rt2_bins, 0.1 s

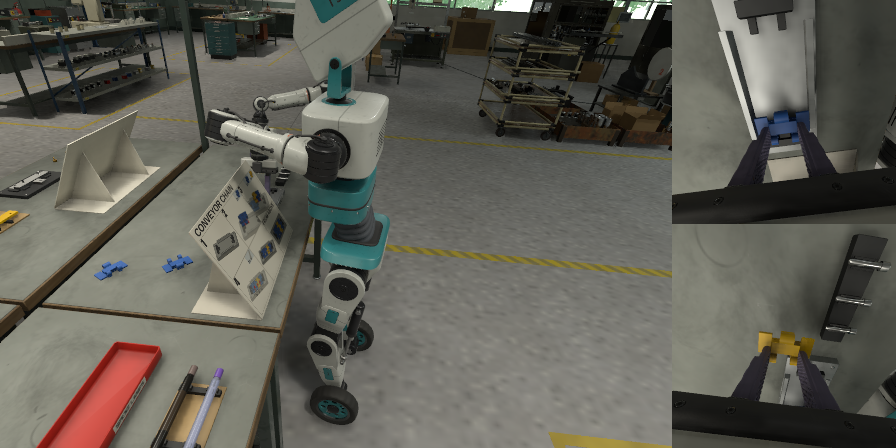R 472 -263 84, -6 34 -94, -99 -16 0, 42. L 366 -36 50, -5 26 -96, -98 -17 0, 41. Base. Camera -179 1039 736, 19 -82 -55, -97 -25 5

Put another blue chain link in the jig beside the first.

0 128 128 128 128 128 128 196 128 128 126 128 128 128 196 128 128 128
